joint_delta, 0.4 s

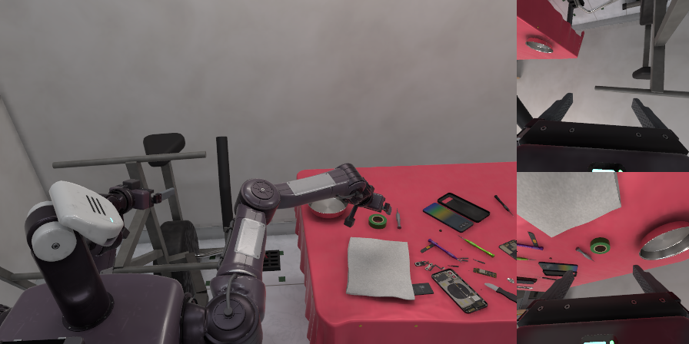R joints 102 5 110 61 42 -6 -128, 669 -619 127, 57 -37 -73, 55 83 0, 110. L joints 26 -8 -20 125 6 -84 -4, 575 40 313, 87 -32 -37, 34 94 0, 110. Torso joints 541. Camera -370 -326 940, 85 5 -53, 1 -100 -9

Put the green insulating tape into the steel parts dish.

R505499498502504503498500 L510498499498511492492500 T484
